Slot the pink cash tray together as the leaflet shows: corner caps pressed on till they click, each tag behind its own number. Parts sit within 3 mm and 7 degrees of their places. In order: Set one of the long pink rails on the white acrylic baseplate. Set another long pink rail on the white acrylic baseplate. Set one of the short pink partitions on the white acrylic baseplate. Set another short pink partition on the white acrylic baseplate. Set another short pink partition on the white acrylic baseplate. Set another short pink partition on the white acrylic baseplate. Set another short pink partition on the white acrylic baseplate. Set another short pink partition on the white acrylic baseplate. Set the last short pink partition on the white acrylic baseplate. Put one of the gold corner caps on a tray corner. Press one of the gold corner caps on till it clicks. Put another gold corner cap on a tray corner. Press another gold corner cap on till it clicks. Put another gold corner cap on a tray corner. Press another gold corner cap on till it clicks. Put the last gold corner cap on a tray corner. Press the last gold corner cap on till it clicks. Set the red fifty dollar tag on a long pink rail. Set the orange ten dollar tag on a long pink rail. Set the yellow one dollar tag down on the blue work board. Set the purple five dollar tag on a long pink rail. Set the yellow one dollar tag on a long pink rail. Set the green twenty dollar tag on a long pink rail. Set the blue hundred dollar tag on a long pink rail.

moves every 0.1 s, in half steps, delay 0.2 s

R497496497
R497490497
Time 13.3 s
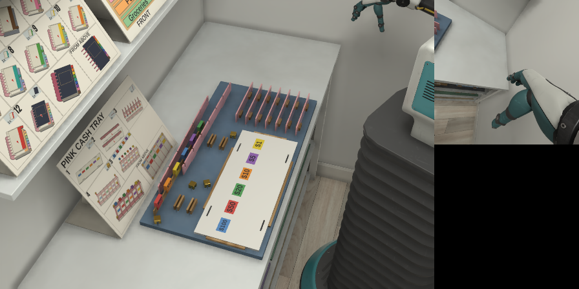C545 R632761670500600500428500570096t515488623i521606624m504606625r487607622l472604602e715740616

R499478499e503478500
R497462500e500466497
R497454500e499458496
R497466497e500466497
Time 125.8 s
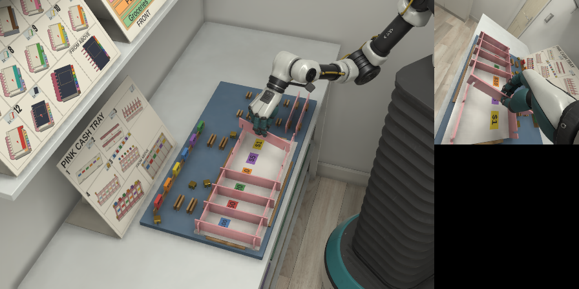C545 R531786552493599492436489424000t514539624i524553625m506553625r490542556l478541551e615766607

R484510452500468500500
R490520463499476501500
R495524480499488501500
R500516492500496500500
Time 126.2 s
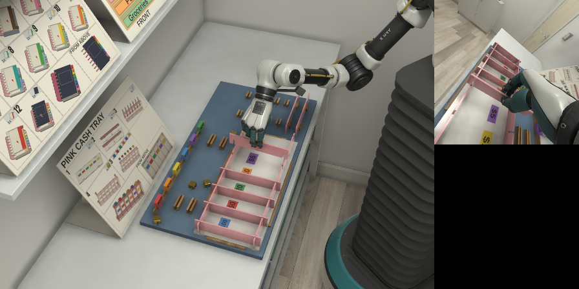C545 R525788539496599490461490408000t514539624i524553625m506553625r490542556l478541551e606762596

hold
hold
R503496500499500501500
hold
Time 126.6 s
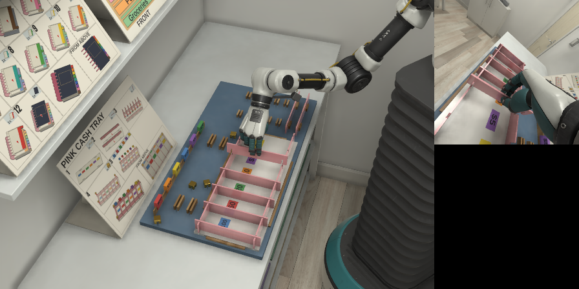C545 R524792537497599490467489406000t514539624i524553625m506553625r490542556l478541551e605761593

R503498500500500500500
hold
hold
Rt500514495i499494498r500501500l500501500
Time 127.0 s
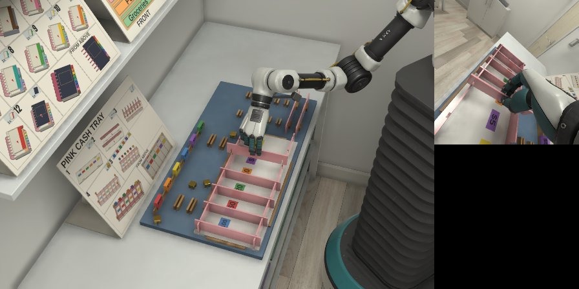C545 R524792537496599489467489406000t514539624i524553625m506553625r490542556l478541551e605761593

hold
hold
R504496499501502501500
R504498499
R504504499
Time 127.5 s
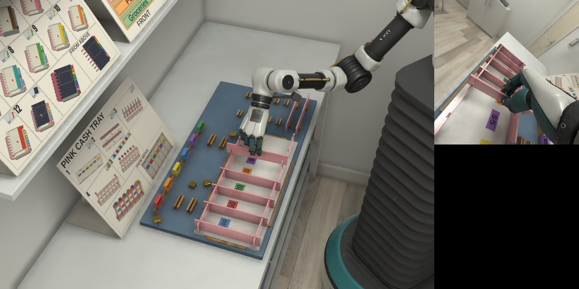C545 R524792537496599489467489406000t514539624i524553625m506553625r490543556l478542551e605761593

R503506500
R503508500
R503506500
R503506500
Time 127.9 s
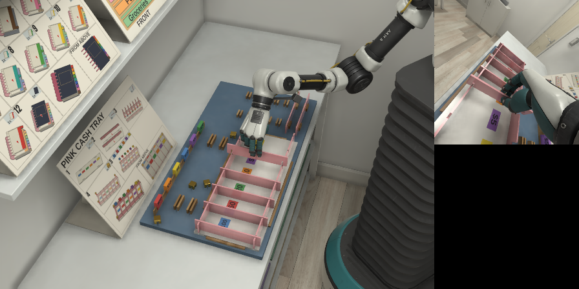C545 R525793537496599490466489407000t514539624i524553625m506553625r490543556l478542551e605762593

R503506500
R503508500
R503508500
R503508500
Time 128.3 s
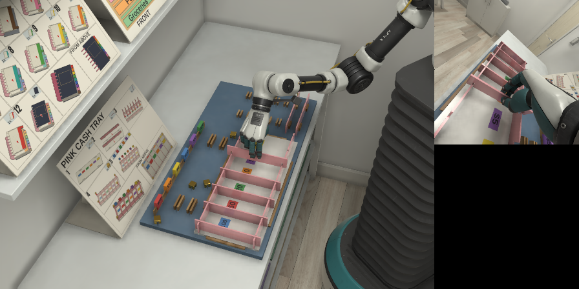C545 R525795537496599490466489407000t514539624i524553625m506553625r490543556l478542551e606762593

R503506497
R503506497
R503506500
R503508500
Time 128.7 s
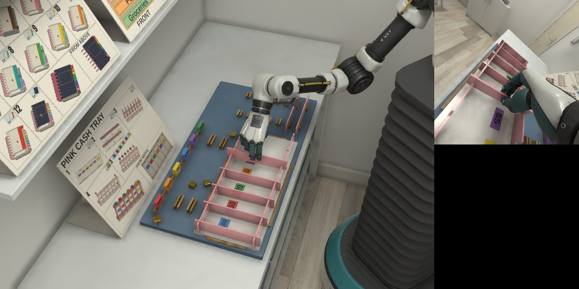C545 R525798537496599490466489407000t514539624i524553625m506553625r490543556l478542551e606762593

R503508500
R503508500
R503506500
R503506497
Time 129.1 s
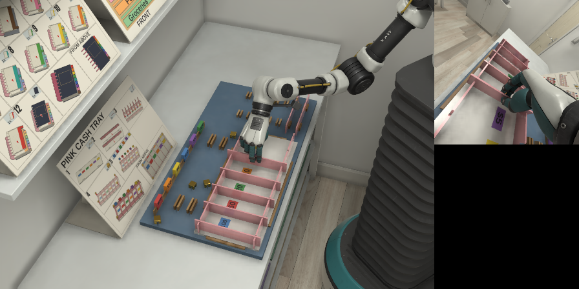C545 R525800537496599490466489407000t514539624i524553625m506553625r490543556l478542551e607763592

R503506497
R503506500
R503504500
R503502500
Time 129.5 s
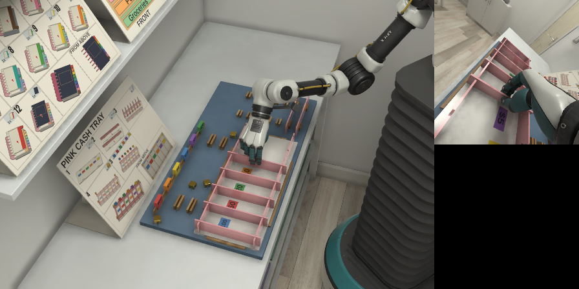C545 R525802537496599490466489407000t514539624i524553625m506553625r490543556l478542551e607763592

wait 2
Rt500507497i499496498m500496498
Rt500501500i500499500m500499500
Rt500498500i500502500m500502500
Rt500496500i500504500m500504500
Rt500496500i500505500m500505500
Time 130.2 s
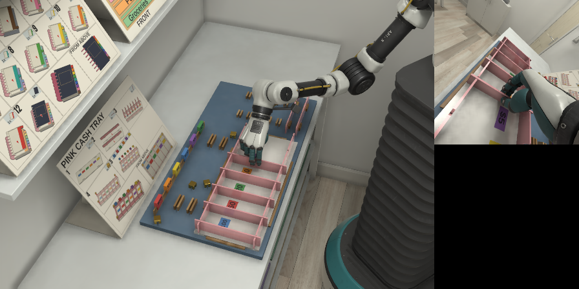C545 R525803537496599490466489407000t514538624i524553625m506553625r490543556l478542551e607763592

hold
Ri500504500m500503500r500498503l501498502
Rt501499500m500502500l500499503
R501486499r500498507l501498505
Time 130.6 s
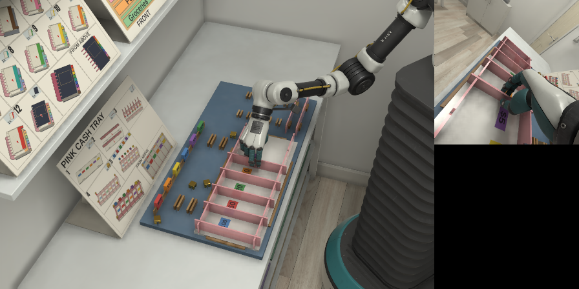C545 R525804537496599490466489407008t514534624i524558625m506558625r490543556l478542551e607763592

R503464500r500500504l500499503
R508446509500508500500r500500503l501498503
R518442527500520500500r500500502l501499503
R527452543500530500500
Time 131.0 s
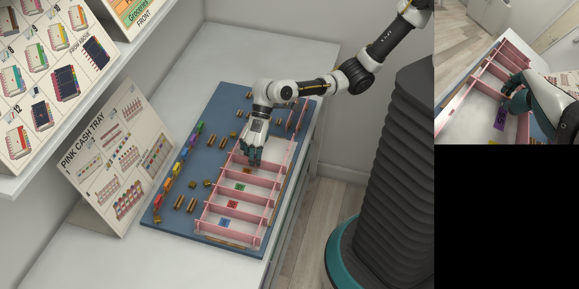C545 R525801537496599490466489407012t515533624i524561625m506560625r490541562l478540556e607763592

R531472553500536500500r500500502
R534488553500538500500r500500502l500500501
R533496555500538500500
R533498552500538500500
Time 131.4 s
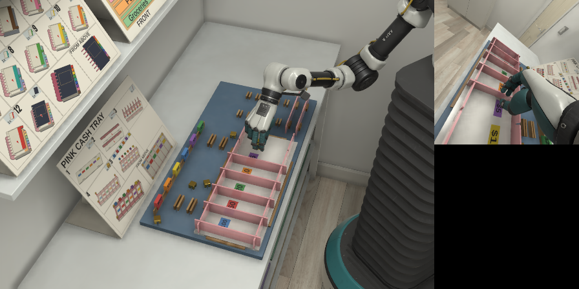C545 R529792545494599491448489415012t515533624i524561625m506560625r490541564l479539559e613766602

R531498553500538500500
R531498553500538500500
R531498553501538499500
R531498553501538499500
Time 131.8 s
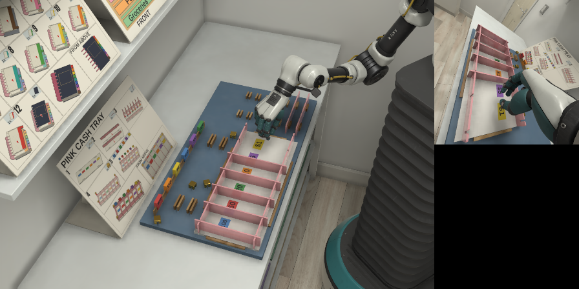C545 R536791557491599492426489433012t515533624i524561625m506560625r490541566l479539559e625768613

R533498552500538500500
R533498552500538500500
R531498553501538499500
R531498553501538499500
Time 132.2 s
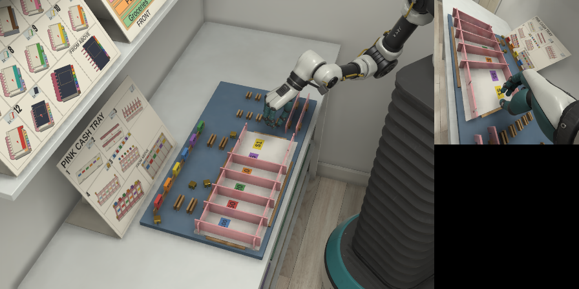C545 R542791569490599495410489457012t515533624i524561625m506560625r490541566l479539559e635768622

R531498553503540500500
R530498552503538500500
R530500552500538500500
R530500552500538500500
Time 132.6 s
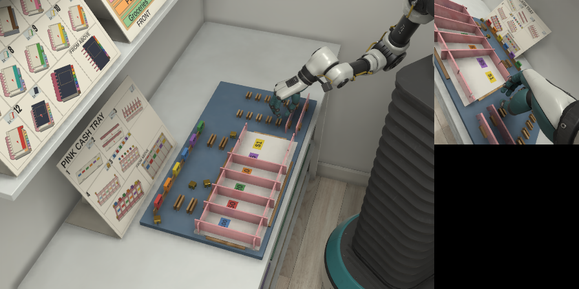C545 R549791581489599498402489484012t515533624i524561625m506560625r490541566l479539559e643766629

R530498552501538499500
R528502550501538499500
R527514549501538499500
R523524539500530500500
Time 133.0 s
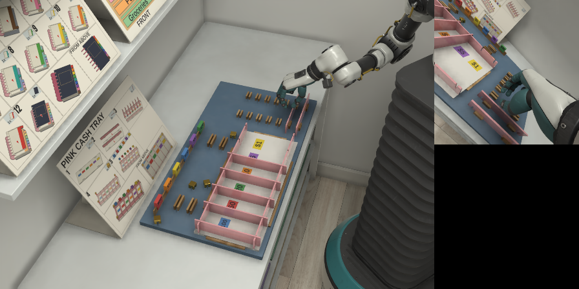C545 R556791593489599501401489512012t515533624i524561625m506560625r490541566l479539559e649763636

R514534520500516500500
R506532506501506499500
R501518499
hold
